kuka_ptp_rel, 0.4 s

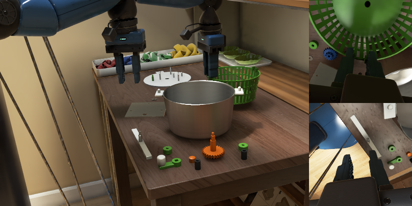R joints -35 -20 118 0 -98 -32, 270 -82 182, 0 0 -100, 92 -39 0, 30. L joints -20 27 52 0 -79 21, 552 43 123, -1 -1 -100, 1 -100 1, 24. Torso joints 845. Base. Camera 129 -961 447, 21 91 -36, 96 -25 -8

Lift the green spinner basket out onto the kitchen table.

R: PTP_REL {A1 -0.01, A2 0.07, A3 -0.06, A4 0.00, A5 -0.04, A6 0.01}
L: PTP_REL {A1 0.08, A2 2.62, A3 -9.33, A4 0.03, A5 6.70, A6 -0.13}
L: GRIP(0.4)
